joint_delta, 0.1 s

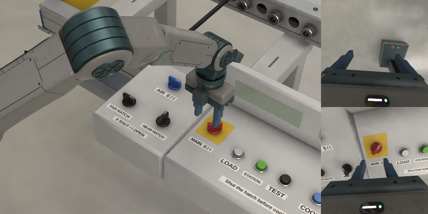R joints -42 143 83 -34 53 -1, 606 -525 1047, 0 0 -100, -7 -100 0, 46. L joints -19 144 122 130 -47 26, 451 378 1093, 0 0 -100, 0 -100 0, 110. Torso joints 730. Camera -152 -986 2020, 53 43 -73, 62 -79 -1

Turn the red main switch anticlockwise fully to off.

R481509470523508607500
